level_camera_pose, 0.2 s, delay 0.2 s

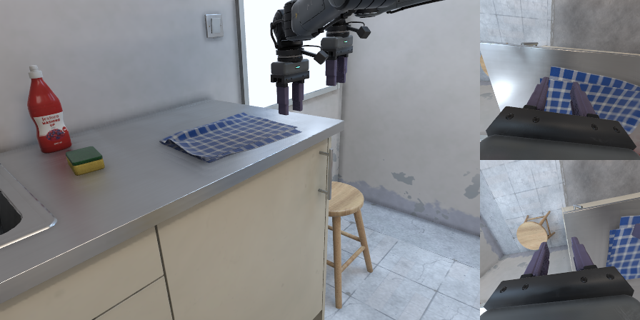R 274 180 1019, 0 100 0, -70 0 -71, 45. L 121 223 888, 0 100 -1, -77 0 -64, 44. Base. Camera 1203, -2 38 93, 100 7 0
R569545505500600500430500429045 L530556472500600499423500436044 B500500500

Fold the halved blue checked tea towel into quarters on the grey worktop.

R568545504 B501503500
